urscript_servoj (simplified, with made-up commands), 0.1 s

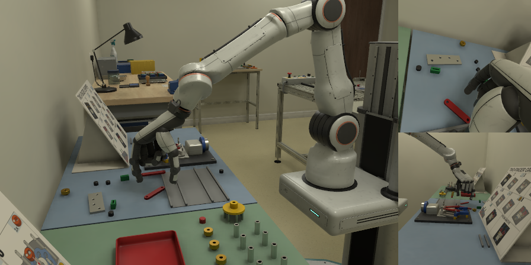R joints 0 6 115 -37 40 48, 621 -32 877, -3 14 -99, 79 -61 -11, 55, tips 22 16 177, 22 124 178, 8 62 106, -14 57 94, -30 56 84. Torso joints 387. Base. Camera 765 870 1264, -28 -92 -28, -96 30 -2
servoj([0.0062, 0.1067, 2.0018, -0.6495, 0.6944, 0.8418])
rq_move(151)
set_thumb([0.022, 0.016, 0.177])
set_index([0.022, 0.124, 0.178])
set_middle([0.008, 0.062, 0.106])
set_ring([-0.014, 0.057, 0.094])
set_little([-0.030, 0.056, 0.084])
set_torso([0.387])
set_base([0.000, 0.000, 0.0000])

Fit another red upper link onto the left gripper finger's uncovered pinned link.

servoj([-0.0502, 0.1264, 2.0213, -0.9083, 0.7360, 1.2445])
rq_move(175)
set_thumb([0.022, 0.026, 0.166])
set_index([0.021, 0.113, 0.176])
